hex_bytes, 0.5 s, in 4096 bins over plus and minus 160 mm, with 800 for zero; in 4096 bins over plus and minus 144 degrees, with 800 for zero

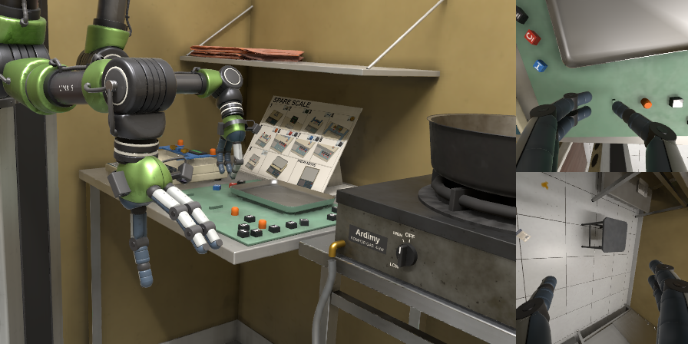R -98 275 690, 44 81 -38, 62 -58 -53, 126, tips 0 -75 146, 12 74 147, -12 74 147. L -62 321 1459, -5 99 9, 46 10 -88, 28, tips 0 23 145, 12 -22 146, -12 -22 146. Base. Camera 423, 1 21 98, 100 -5 0

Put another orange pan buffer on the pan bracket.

7FD80180380080080000080080080080080080080080080077AB3E8E67FB80F8A2C6C800800800800800800800800800800800800
